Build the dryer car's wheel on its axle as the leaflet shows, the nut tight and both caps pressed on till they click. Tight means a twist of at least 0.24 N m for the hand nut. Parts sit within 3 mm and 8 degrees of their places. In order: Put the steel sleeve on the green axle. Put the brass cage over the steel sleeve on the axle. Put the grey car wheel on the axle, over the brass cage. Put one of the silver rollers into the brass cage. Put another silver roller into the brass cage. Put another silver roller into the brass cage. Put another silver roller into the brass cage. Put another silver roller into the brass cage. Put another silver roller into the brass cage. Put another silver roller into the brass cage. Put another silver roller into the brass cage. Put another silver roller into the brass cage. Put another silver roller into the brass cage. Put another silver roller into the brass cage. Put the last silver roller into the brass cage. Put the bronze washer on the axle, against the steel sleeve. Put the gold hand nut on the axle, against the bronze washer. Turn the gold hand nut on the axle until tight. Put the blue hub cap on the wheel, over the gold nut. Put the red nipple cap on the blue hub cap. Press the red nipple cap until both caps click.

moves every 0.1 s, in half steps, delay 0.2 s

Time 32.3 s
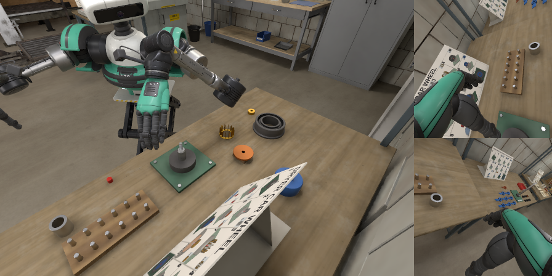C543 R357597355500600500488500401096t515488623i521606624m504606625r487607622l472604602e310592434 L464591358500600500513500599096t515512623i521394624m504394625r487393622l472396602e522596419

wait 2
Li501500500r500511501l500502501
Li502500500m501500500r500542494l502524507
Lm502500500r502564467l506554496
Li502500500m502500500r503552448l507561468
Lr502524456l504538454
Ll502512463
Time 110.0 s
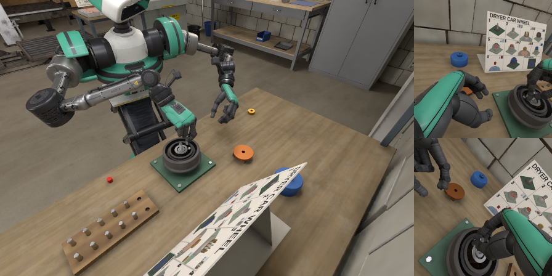C543 R484619383500600500586500448002t515538624i524552626m507556626r490543556l478542550e380591384 L512619409447567448431500572028t515475624i524432625m506432625r490459566l478460560e525606535

R498508499
R500512500
R500516500
R500522500
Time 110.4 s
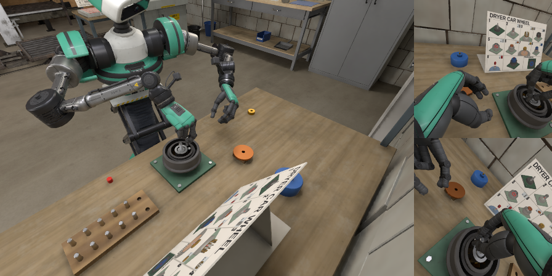C543 R484621383500600500586500448002t515538624i524552626m507556626r490543556l478542550e380592384 L512619409447567448431501572028t515475624i524432625m506432625r490459566l478460560e525606535

R498524499
R500516500
R500506500t500513495m499491495
hold
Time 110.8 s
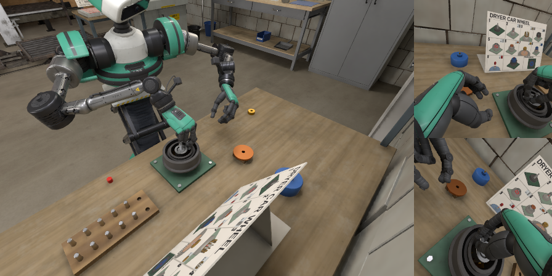C543 R484625383500600500586500448002t515538624i524552626m507556626r490543556l478542550e379594384 L512619409447567448431500572028t515475624i524432625m506432625r490459566l478460560e525606535

hold
Rt500506498i499497499m500495498
R498498499t501500500i500501500m501500500
Rt500499500m500501500
R500498500t500499500i500502500m500502500
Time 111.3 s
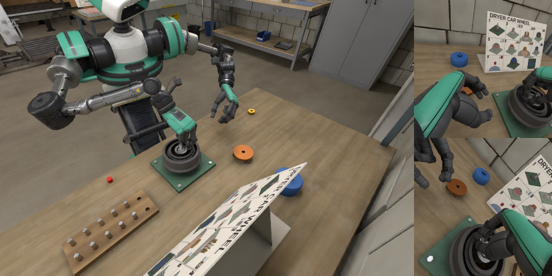C543 R484625383500600500586500448003t515537624i524552626m507557626r490543556l478542550e379594384 L512619409447567448431501572028t515475624i524432625m506432625r490459566l478460560e525606535

Rt500498500i500502500m500502500
R500496500t500497500i500503500m500502500
R500486500t500492500i500509499m500508499r500498504l500498503
R498472499t500490500i499514499m500510499l500499503
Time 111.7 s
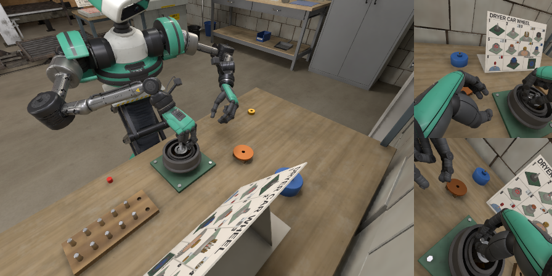C543 R484625383500600500586500448007t515535624i524555626m507559626r490543556l478542550e379594384 L512619409447567448431500572028t515475624i524432625m506432625r490459566l478460560e525606535

R495452496t500493500i500512500m500507500r500498507l501498505
R487442488500502500500i500506500l501499503
R463462457500512500500r500500504l501498504e469478492
R437494428500522500500r500500502e442492492
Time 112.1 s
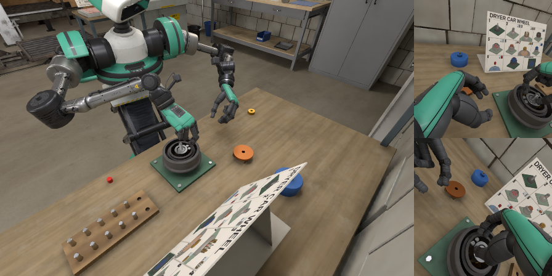C543 R483617382500600500585500448028t515526624i524568625m507568625r490541562l479540555e379590384 L512619409447567448431500572028t515475624i524432625m506432625r490459566l478460560e525606535

R418518407502528501500r500500502l500499502e426504496
R414526402502530501500r500500502l500500502e425510499
R412528399500530500500e428508503
R413526397500528500500r500500501e431506506
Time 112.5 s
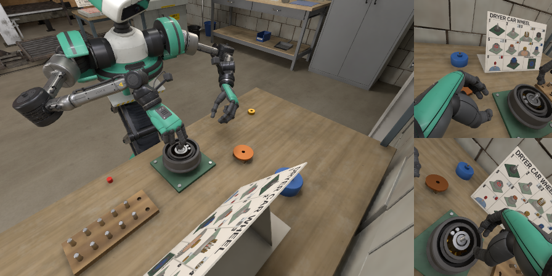C543 R468618365500600500575500434028t515525624i524568625m507568626r490540565l479539558e366590383 L512619409447567448431501572028t515475624i524432625m506432625r490459566l478460560e525606535

R413522397500528500500e439502508
R410524398500530500500e447502509
R415532404500530500500e455504509
R425538411497528501500
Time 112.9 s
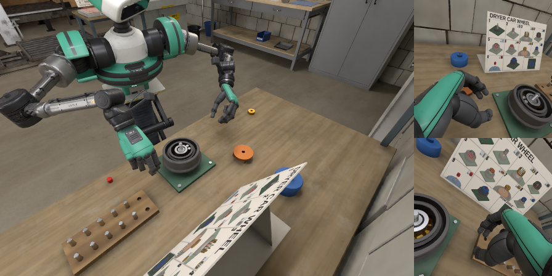C543 R450624344500600501560500420028t515525624i524568625m507568626r490540566l478539559e353591384 L512619409447567448431501572028t515475624i524432625m506432625r490459566l478460560e525606536

R448552438497520501500
R471564466
R489560488
R496546499
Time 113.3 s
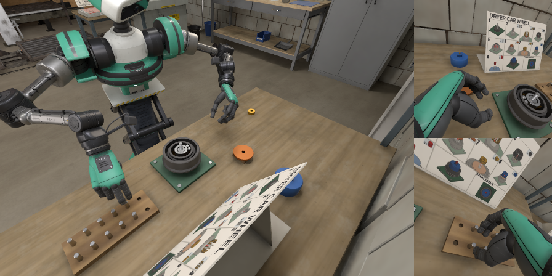C543 R439634331500600500548500412028t515525624i524568625m507568626r490540566l478539559e348593386 L512619409447567448431501572028t515475624i524432625m506432625r490459566l478460560e525606535

R499526502
hold
hold
hold
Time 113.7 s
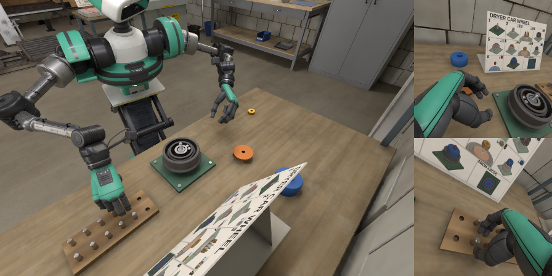C543 R438640330500600500548500412028t515525624i524568625m507568626r490540566l478539559e348596386 L512619409447567448431500572028t515475624i524432625m506432625r490459566l478460560e525606535

R504500508t500505500i500496500m500494500
R507502513
R505502512i500496500m500494500
Rt500504500i500496500m500494500
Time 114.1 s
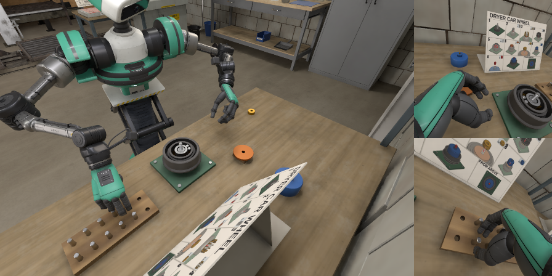C543 R439640332500600500548500412019t515529624i524565625m507563626r490540566l478539559e348596386 L512619409447567448431501572028t515475624i524432625m506432625r490459566l478460560e525606535

Rt500504500i500496500m500494500
Rt500504500i500496500m500494499
Rt500504500i500496500m500494499
Rt500504500i500496500m500494500
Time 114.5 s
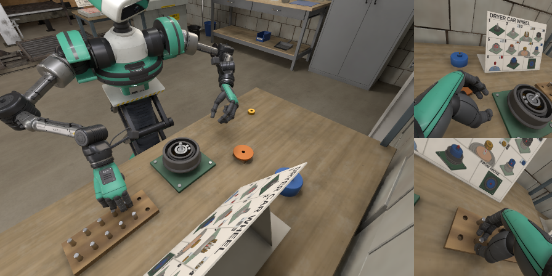C543 R439641332500600500548500412011t515533624i524561625m507557626r490540566l478539559e348596386 L512619409447567448431501572028t515475624i524432625m506432625r490459566l478460560e525606535

Rt499500500i500495500m499500500
R500496500i500495500m500501500
R499482502t500499500i500495500
R499460502t501506499i499499499m500497499
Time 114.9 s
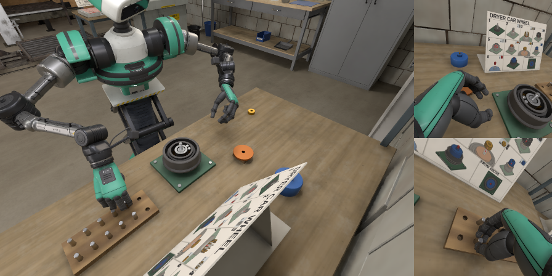C543 R439640332500600500548500412007t515534625i524556626m506555626r490540566l478539559e348596386 L512619409447567448431501572028t515475624i524432625m506432625r490459566l478460560e525606535

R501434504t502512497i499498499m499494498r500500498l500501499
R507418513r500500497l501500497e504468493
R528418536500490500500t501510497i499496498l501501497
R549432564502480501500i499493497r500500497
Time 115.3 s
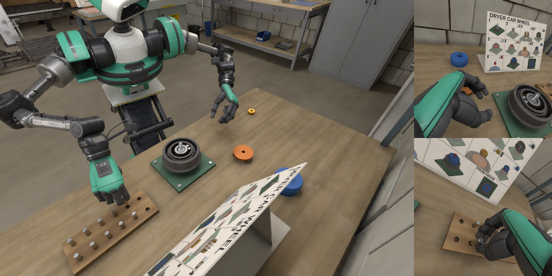C543 R440627334500600499548499413002t516538624i524557626m506552625r490541564l479539557e348592385 L512619409447567448431500572028t515475624i524432625m506432625r490459566l478460560e525606535

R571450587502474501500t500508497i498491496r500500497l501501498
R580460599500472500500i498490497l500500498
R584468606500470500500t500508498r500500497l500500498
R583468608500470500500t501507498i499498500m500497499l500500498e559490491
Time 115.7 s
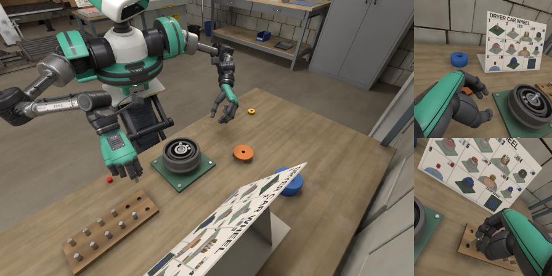C543 R452618349500600500562500421000t516542622i523551624m505550624r490540561l479540555e355589384 L512619409447567448431501572028t515475624i524432625m506432625r490459566l478460560e525606535

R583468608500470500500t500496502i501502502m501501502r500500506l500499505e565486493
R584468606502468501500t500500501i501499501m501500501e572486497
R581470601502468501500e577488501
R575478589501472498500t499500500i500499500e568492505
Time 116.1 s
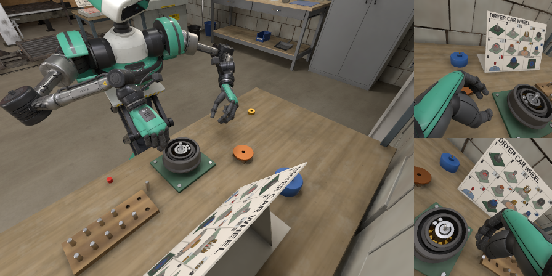C543 R469612371500600500577500436000t516540624i524552626m506551625r490540564l479539558e368587382 L512619409447567448431501572028t515475624i524432625m506432625r490459566l478460560e525606535

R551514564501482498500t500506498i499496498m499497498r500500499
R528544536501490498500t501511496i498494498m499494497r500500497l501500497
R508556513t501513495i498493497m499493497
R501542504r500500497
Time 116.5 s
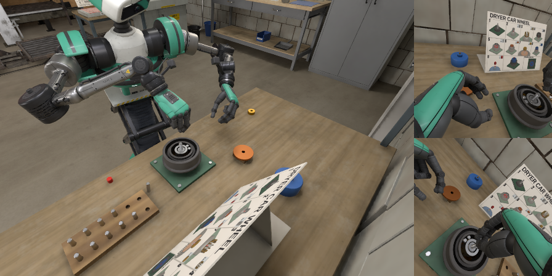C543 R480613384500600500585500448000t515542624i524550625m506549624r490540565l479539559e378588383 L512619409447567448431501572028t515475624i524432625m506432625r490459566l478460560e525606535

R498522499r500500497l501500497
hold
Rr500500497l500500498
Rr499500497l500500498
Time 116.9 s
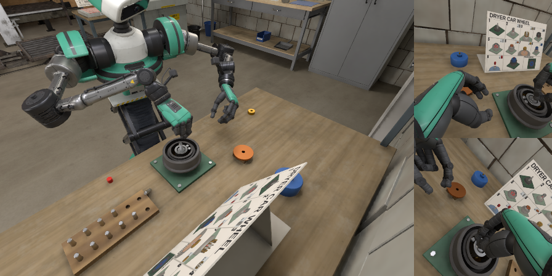C543 R481619385501600500586500448000t515543623i524550625m506548624r491540561l480539555e377591383 L512619409447567448431501572028t515475624i524432625m506432625r490459566l478460560e525606535

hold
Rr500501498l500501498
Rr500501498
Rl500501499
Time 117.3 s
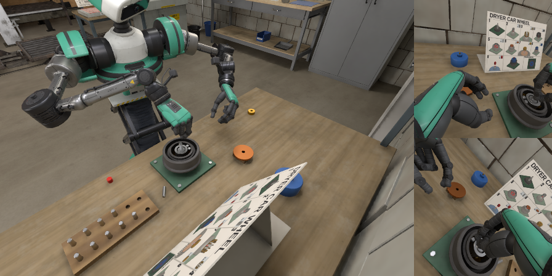C543 R481619385501600500586500448000t515543623i524550625m506548624r490540558l479539553e377591383 L512619409447567448431500572028t515475624i524432625m506432625r490459566l478460560e525606535

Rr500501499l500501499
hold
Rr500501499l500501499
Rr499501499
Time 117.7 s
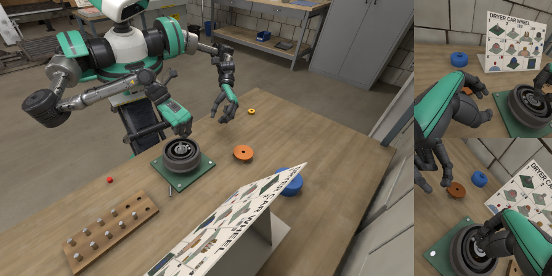C543 R481619385501600500586500448000t515543623i524550625m506548624r490541557l478541551e377591383 L512619409447567448431500572028t515475624i524432625m506432625r490459566l478460560e525606535

Rr499501499l500501500
Ri498495498m500496498
Rt500502500i500505502m500493493r500501500
Rt500483504i500525505m499488479r500500502l500500501
Rt498463503i496544502m499489462r500499504l501499503
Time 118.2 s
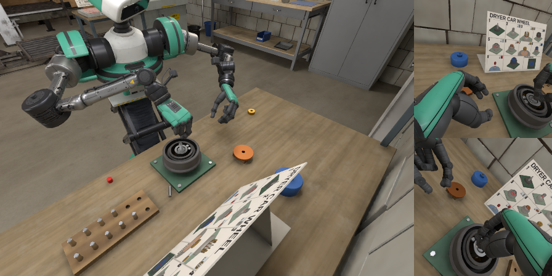C543 R481619385501600500586500448000t516541624i524553626m507547622r490543556l478542551e377591383 L512619409447567448431500572028t515475624i524432625m506432625r490459566l478460560e525606535

Rt498459501i493546497m499498459r500498507
Rt500467498i494528496m501506472r500499504l500499504
Rt501477496i495515496m501506488l501498506
Rt500486497i497506498m501503496r500500502
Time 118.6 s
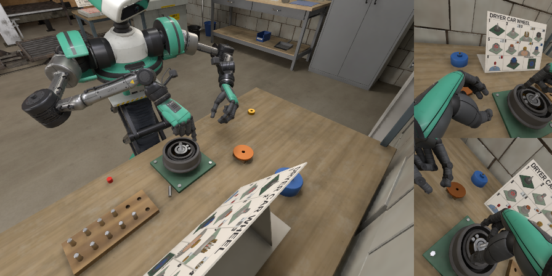C543 R481619385501600500586500448053t515502626i518599626m505541578r490541562l478541554e377591383 L512619409447567448431500572028t515475624i524432625m506432625r490459566l478460560e525606535

Rl501499503
Rr500500502l500500501
Rr500500502
hold
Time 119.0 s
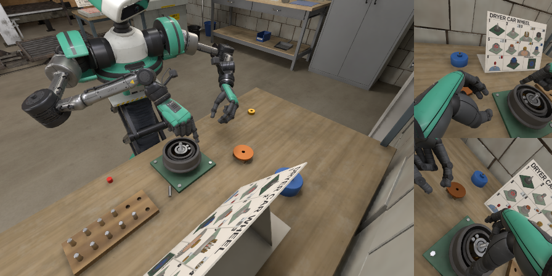C543 R481619385501600500586500448071t515488623i515605624m506544574r490541565l479539559e377591383 L512619409447567448431501572028t515475624i524432625m506432625r490459566l478460560e525606535

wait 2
R495482496502498501500t500506501i500498500
R485470487504496499500t500512501i499493501
R463484463514486496500t500515500i499488501
R441514440523476493500t500513495i500485496
R423538419532468491500t500512489i500486491
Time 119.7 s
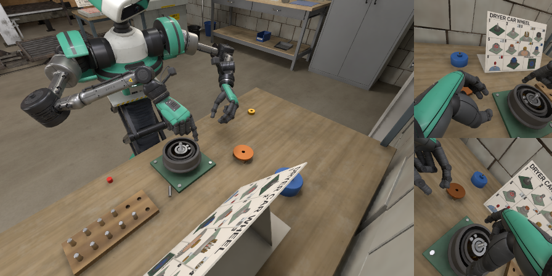C543 R479615383501600502587500450060t515497624i515600625m506544574r490541565l479539559e373590383 L512619409446567448431500572028t515475624i524432625m506432625r490459566l478460560e525606535

R415546410537464489500t501512484i501487484
R412550405537464489500t501510487i501489487
R414550406535464488500t501512492i501490492e477522507
R422546415533468489500t501510497i502490497
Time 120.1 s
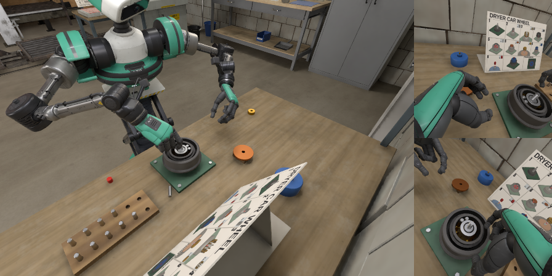C543 R464622368504597525596504471033t516513611i515580612m506544574r490541565l479539559e359597384 L511619409447567448431501572028t515475624i524432625m506432625r490459566l478460560e525606535

R434540429528472492500t501510499i501494499
R451530449521478494500i501495500
R467520466514484496500t500500501i500499500
R482510484t500498499i501495498m500500498r500500499l500500499
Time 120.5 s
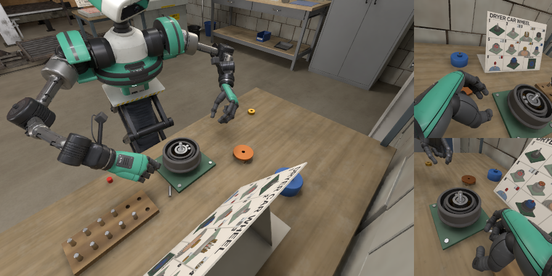C543 R449631353503589546600501493016t517526606i517570607m506544574r490541565l479539559e362600385 L512619409447567448431501572028t515475624i524432625m506432625r490459566l478460560e525606535

R493504496502496501500t500496500i500498500m500500499r500500501l501500500
Rt500503500i500498501m500500501
Rt500506499i500495499m500500499r500500499l500500499
Rt500501500i500499500m500500501r500499500l500500501
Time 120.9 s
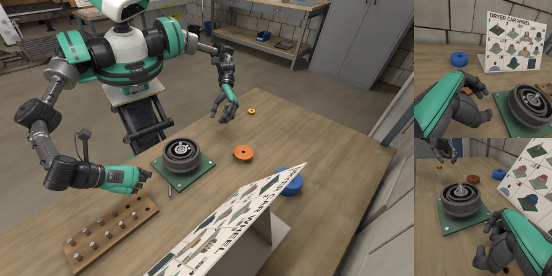C543 R445633350502586550600499498016t517524606i518566607m506544573r490541565l479539559e365600385 L512619409447567448431501572028t515475624i524432625m506432625r490459566l478460560e525606535

Rt500501499i500498499l500500501 B502498505
Rt500500501i499502501r500500501l500500501 B507492519
Ri500501501 B514486538
B520482551
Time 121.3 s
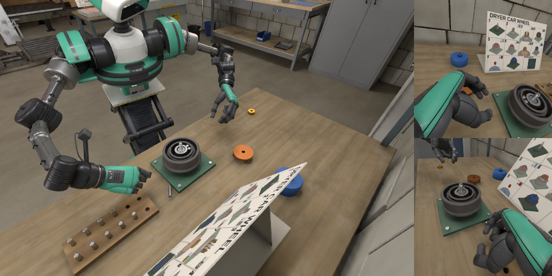C543 R446633350501587550600500499011t517528606i518564607m506543574r490540566l479539560e367600382 L512619410447567448430501572028t515475624i524432625m506432625r490459566l478460560e524606536

B521481552
B517483544
B510490527
hold
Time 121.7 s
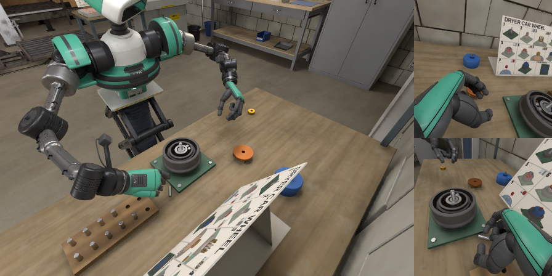C543 R464633345494586550599500512011t517529607i518565608m506543574r490540566l478539560e381600368 L521619414454567441421500562028t515475624i524432625m506432625r490459566l478460560e516606542

hold
hold
hold
hold
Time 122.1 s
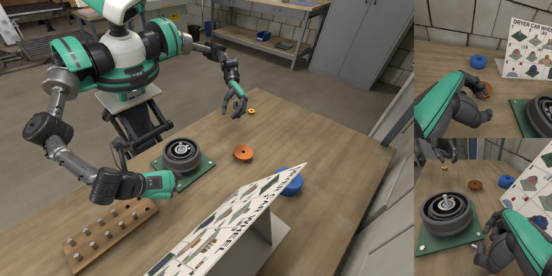C543 R468633346492587549599500516011t517529607i518565608m506543574r490540566l478539560e383600366 L523619416456567440419501559028t515475624i524432625m506432625r490459566l478460560e515606542

hold
hold
R499500502
R499514502
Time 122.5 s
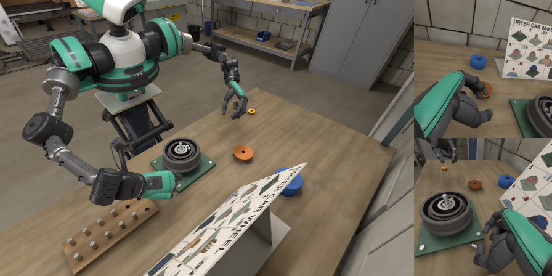C543 R468633345492586550599500516011t517529607i518565608m506543574r490540566l478539560e383600366 L523619415456567440419500559028t515475624i524432625m506432625r490459566l478460560e515606542

R502530501
R502544501
R503550499
R502544501
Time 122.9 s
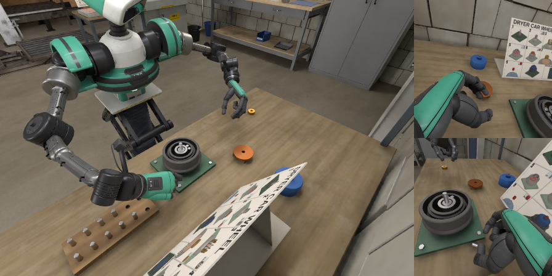C543 R468637345492586550599500516011t517529607i518565608m506543574r490540566l478539560e384602367 L523619416456567440419501559028t515475624i524432625m506432625r490459566l478460560e515606542

R502532501
hold
R500506500
hold
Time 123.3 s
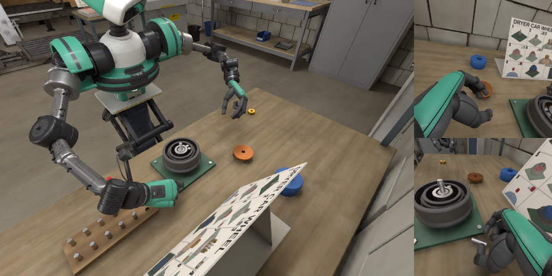C543 R469645345492586550599500516011t517529607i518565608m506543574r490540566l478539560e385605368 L523619416456567440419500559028t515475624i524432625m506432625r490459566l478460560e515606542

hold
hold
hold
R502498501
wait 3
